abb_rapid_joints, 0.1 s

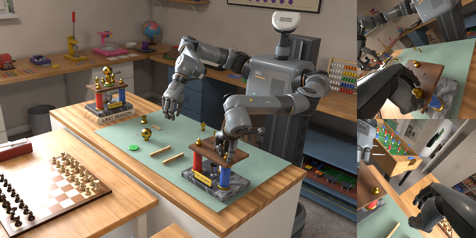R joints 97 65 -86 105 77 -58 52, 656 -109 251, 0 0 -100, 97 25 0, 30, tips 17 24 124, 26 70 124, 6 70 124, -13 40 67. L joints 83 39 -60 44 121 -102 -94, 648 175 175, -1 -3 -100, 52 86 -3, 30, tips 17 -24 123, 26 -70 124, 6 -70 125, -13 -40 66. Torso joints 560. Base. Camera 1520 832 799, -63 -67 -40, -73 68 2
T_ROB_R: MoveAbsJ [96.9,65.5,-86.0,104.7,77.4,-57.6,52.5], vmax, fine, tool0;
T_ROB_R: g_MoveTo 29.6;
T_ROB_R: Set_thumb [17.0,24.1,123.5];
T_ROB_R: Set_index [25.7,70.3,124.2];
T_ROB_R: Set_middle [5.6,70.0,124.1];
T_ROB_R: Set_ring [-13.1,40.0,66.5];
T_ROB_L: MoveAbsJ [82.7,39.2,-60.3,43.5,120.7,-102.5,-94.5], vmax, fine, tool0;
T_ROB_L: g_MoveTo 30.0;
T_ROB_L: Set_thumb [16.6,-23.6,123.2];
T_ROB_L: Set_index [25.7,-70.3,124.4];
T_ROB_L: Set_middle [5.6,-69.8,124.8];
T_ROB_L: Set_ring [-13.1,-40.3,66.3];
Set_torso [559.5];
Set_base [0.0,0.0,0.0];

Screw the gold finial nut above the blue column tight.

T_ROB_R: MoveAbsJ [96.9,65.4,-86.1,105.0,77.2,-57.7,52.9], vmax, fine, tool0;
T_ROB_R: g_MoveTo 29.5;
T_ROB_R: Set_thumb [17.1,24.5,123.5];
T_ROB_R: Set_index [25.6,70.3,124.2];
T_ROB_R: Set_middle [5.6,70.0,124.0];
T_ROB_R: Set_ring [-13.2,40.0,66.6];
T_ROB_L: MoveAbsJ [80.7,49.3,-64.6,58.3,126.2,-88.6,-79.8], vmax, fine, tool0;
T_ROB_L: g_MoveTo 29.8;
T_ROB_L: Set_thumb [17.1,-23.4,123.0];
T_ROB_L: Set_index [25.5,-70.1,124.4];
T_ROB_L: Set_middle [5.6,-70.0,124.8];
T_ROB_L: Set_ring [-13.2,-40.4,66.1];
Set_torso [560.6];
Set_base [-0.1,0.0,0.0];
